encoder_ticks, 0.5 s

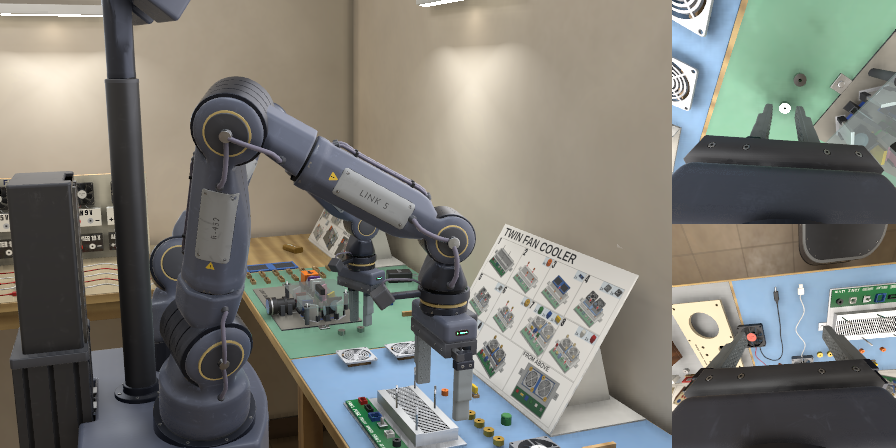R joints -14 6 -35 108 -18 61 -13, 361 -369 161, 0 0 -100, 0 100 0, 110. L joints -2 35 -16 99 -15 45 25, 475 287 34, -1 -1 -100, -43 90 0, 32. Torso joints 469. Base. Camera -62 -1230 605, 29 93 -21, 95 -30 0
1893,2114,1655,3281,1846,2740,1903,110,2023,2448,1870,3169,1879,2559,2336,32,469,0,0,2048

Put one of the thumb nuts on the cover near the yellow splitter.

1893,2114,1655,3281,1846,2740,1903,110,2028,2469,1865,3177,1873,2523,2341,32,469,0,0,2048
